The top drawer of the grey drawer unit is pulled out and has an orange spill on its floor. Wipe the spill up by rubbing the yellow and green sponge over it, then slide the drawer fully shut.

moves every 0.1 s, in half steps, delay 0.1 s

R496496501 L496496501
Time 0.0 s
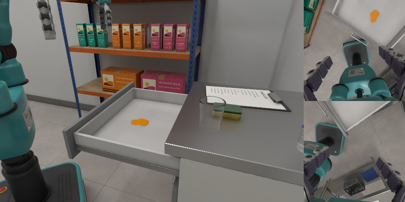C524 R430513383500600501543501410116e326453408 L446514479500600500543500410116e339455482

R496502501 L496502501
R496516501e502518499 L496516501e503518501
R498536501e502536499 L498536501e502536499
R498550501e502550499 L498550501e502552499
R498552501e502552499 L498552501e502554499
R496546501e500552500 L496546501e502552499
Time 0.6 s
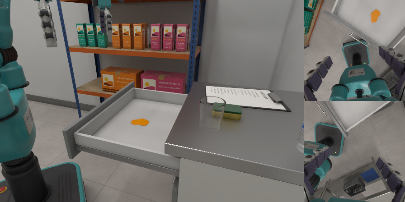C524 R430518383500600501543501410116e326458408 L446520479500600500543500410116e339460482

R496530501e500542500 L496532501e502544499
hold
hold
hold
hold
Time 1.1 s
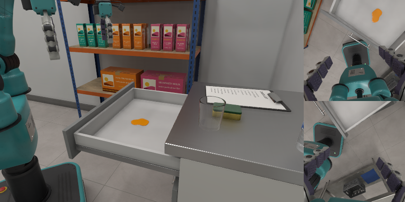C524 R430525383500600501543501410116e326466408 L446527479500600500543500410116e339468482

hold
R522502509501504496492
R551506518504510492484
R587510528504516488500
R610512535505520485475
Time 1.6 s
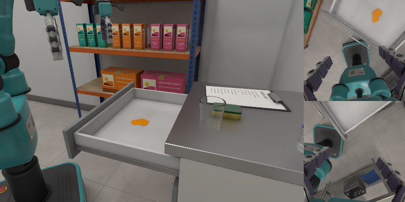C524 R432525383501600501542501409116e328465407 L446527479500600500543500410116e339468482

R624514538507522483500
R627514541508522480493
R627514541506522481500
R629514541505522479492
R634514541505522479500
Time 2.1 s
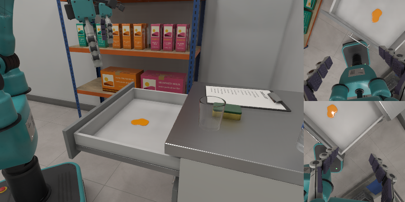C524 R457529391512599504527501404083e345463403 L446527479500600500543500410116e339468482

R635514539505524479500
R632512537503524480500
R629512539501524478500
R627512541501522478500
R631512544501522478500
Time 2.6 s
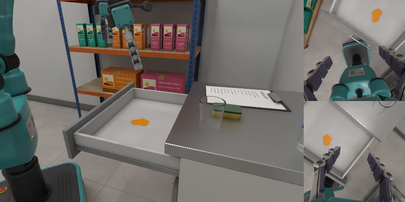C524 R489533399527596503508500400075e365464402 L446527479500600500543500410116e339468482

R632512542501522478500
R632512542501524478500
R631512540498524477500
R632512542498522477500
R631516540496522478500
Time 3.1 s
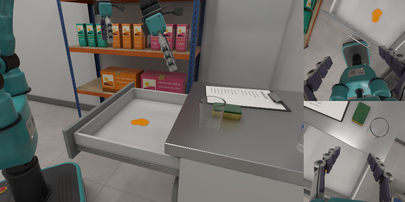C524 R518537408541591497491500400075e386471405 L446527479500600500543500410116e339468482

R631522534497522480500
R629532522498520482500
R624542508496518484500
R615558495497514486500
R604568482498510488500
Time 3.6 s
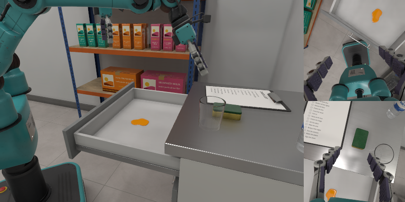C524 R547544414551585487475500403075e409488410 L446527479500600500543500410116e338467482

R588576468498506490500
R573576461498504494500
R553568460499502496500
R541554466
R522532479
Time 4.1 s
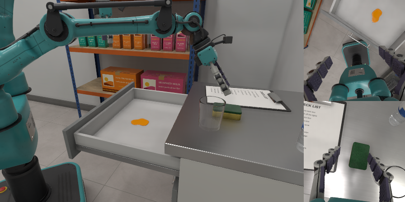C524 R567561408554582483470500405075e426510409 L446527479500600500543500410116e338467482

hold
hold
hold
hold
hold
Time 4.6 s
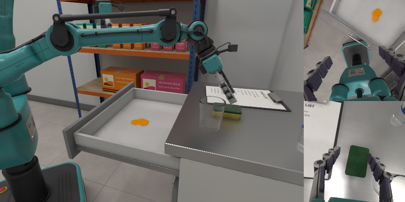C524 R570565405555582483470500405075e428516408 L446527479500600500543500410116e338467482

hold
R496494499
R494490502
hold
R496492501
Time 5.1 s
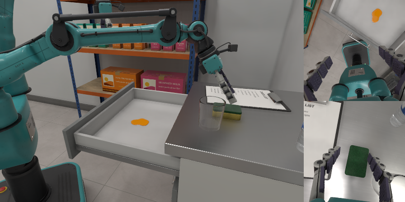C524 R570565405555582483470500405075e428515408 L446527479500600500543500410116e338467482

hold
hold
R502506489
R507516478
R513528472
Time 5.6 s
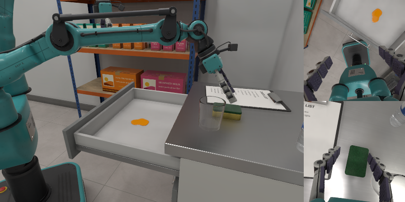C524 R570565405555582483470500405075e428516408 L446527479500600500543500410116e338467482

R513534476
R507536485
R502536493499502498500
R497532497
R494528500
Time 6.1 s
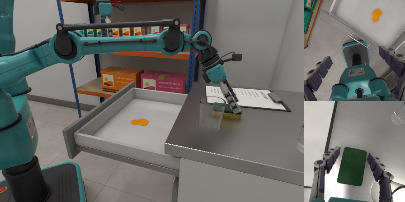C524 R573573400555582483470500405075e431521406 L446527479500600500543500410116e338467482

R494518500
hold
hold
R496496501501500502470
hold
